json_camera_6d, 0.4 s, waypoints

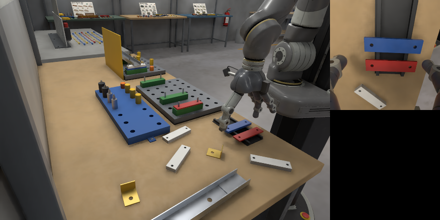R 258 28 698, 0 87 49, 86 -24 44, 135, tips 0 -80 176, 30 124 158, 0 78 178, -30 125 157. Base. Camera 1282, 3 -87 -48
{"arm": {"position": [0.258, 0.028, 0.698], "rotation": [-0.505, -0.425, 0.751, 0.863, -0.244, 0.443], "gripper": 0.135, "thumb": [0.000, -0.080, 0.176], "index": [0.030, 0.124, 0.158], "middle": [0.000, 0.078, 0.178], "ring": [-0.030, 0.125, 0.157]}, "base": [0.000, 0.000, 0.000]}

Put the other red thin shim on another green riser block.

{"arm": {"position": [0.288, 0.044, 0.686], "rotation": [-0.506, -0.426, 0.750, 0.863, -0.245, 0.442], "gripper": 0.135, "thumb": [0.000, -0.081, 0.176], "index": [0.030, 0.124, 0.157], "middle": [0.000, 0.078, 0.178], "ring": [-0.030, 0.125, 0.157]}, "base": [0.000, 0.000, 0.000]}
